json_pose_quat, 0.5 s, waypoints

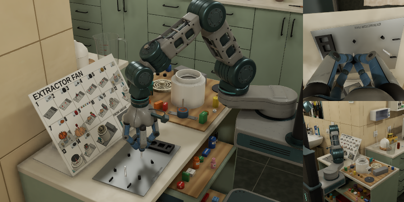R 403 411 64, 0 0 -100, 75 66 0, 12, tips 0 -15 157, 15 0 157, 0 16 157, -16 0 157. Base. Camera -175 1286 797, 46 -75 -47, -86 -51 -1
{"arm": {"position": [0.403, 0.411, 0.064], "rotation": [0.002, 0.411, 0.912, 0.001], "gripper": 0.012, "thumb": [0.000, -0.015, 0.157], "index": [0.015, 0.000, 0.157], "middle": [0.000, 0.016, 0.157], "ring": [-0.016, 0.000, 0.157]}, "base": [0.000, 0.000, 0.000]}

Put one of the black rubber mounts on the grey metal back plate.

{"arm": {"position": [0.403, 0.411, 0.060], "gripper": 0.001, "thumb": [0.000, -0.006, 0.152], "index": [0.000, 0.002, 0.149], "middle": [-0.001, 0.002, 0.149], "ring": [-0.001, 0.002, 0.149]}}
